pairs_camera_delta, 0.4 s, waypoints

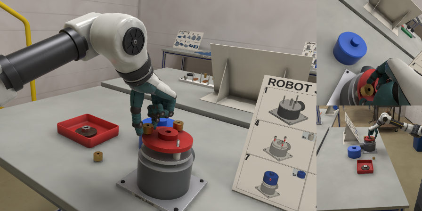R -25 47 569, -8 94 33, 62 -21 75, 19, tips 14 23 124, 15 70 126, 6 45 71, -10 40 64, -21 39 59. Base. Camera 387, 8 -94 -33

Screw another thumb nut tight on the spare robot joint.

position x=+2 y=-1 z=+1 rotation rx=+2.6 ry=-31.7 rz=-10.9 grip=+1 thumb thumb_x=+0 thumb_y=+0 thumb_z=+0 index index_x=+0 index_y=+0 index_z=+0 middle middle_x=+0 middle_y=-1 middle_z=+2 ring ring_x=+0 ring_y=+0 ring_z=+1 little little_x=+0 little_y=+0 little_z=+0 | base forward=+0 left=+0 turn_left=+0.0
